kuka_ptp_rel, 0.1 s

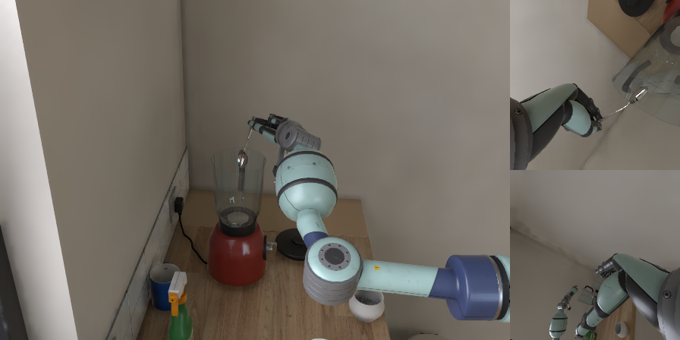R joints 42 24 0 129 -91 71 -89, 422 -81 1398, -30 95 8, 95 31 -8, 96, tips 15 -12 123, 21 106 124, 4 106 125, -13 107 122. L joints 121 94 -101 89 57 -34 -79, 546 743 1354, 55 83 4, -78 50 36, 0, tips 15 -41 124, 23 -53 125, 6 -53 125, -10 -43 56. Torso joints 508. Camera -649 676 1876, 88 5 -48, 7 -100 3

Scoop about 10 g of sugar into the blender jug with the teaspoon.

R: PTP_REL {A1 -0.05, A2 0.03, A3 0.09, A4 -0.04, A5 0.10, A6 0.01, A7 -0.08}
L: PTP_REL {A1 0.08, A2 -0.07, A3 0.12, A4 0.10, A5 -0.06, A6 -0.25, A7 0.05}
